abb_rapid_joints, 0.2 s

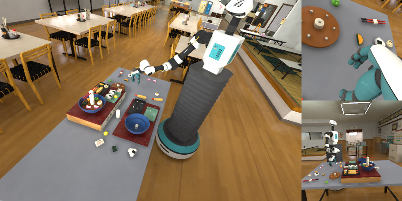R joints 13 25 79 -2 -91 87, 419 -481 848, 2 19 -98, -5 -98 -19, 56, tips 15 12 124, 23 82 125, 6 83 125, -10 40 67, -22 39 60. Torso joints 438. Base. Camera 1221 339 1602, -62 -46 -64, -70 70 17
MoveAbsJ [13.2,24.7,79.0,-2.4,-91.4,87.4], vmax, fine, tool0;
g_MoveTo 55.6;
Set_thumb [15.0,11.9,124.0];
Set_index [23.5,82.4,125.1];
Set_middle [6.3,82.6,125.3];
Set_ring [-10.0,40.3,66.5];
Set_little [-21.7,39.4,59.9];
Set_torso [438.4];
Set_base [0.0,0.0,0.0];

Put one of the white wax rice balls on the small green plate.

MoveAbsJ [4.8,33.5,81.9,4.9,-80.4,77.9], vmax, fine, tool0;
g_MoveTo 56.4;
Set_thumb [15.0,11.3,124.0];
Set_index [23.5,83.0,125.1];
Set_middle [6.3,82.8,125.3];
Set_ring [-10.1,39.9,66.0];
Set_little [-21.5,39.4,60.0];
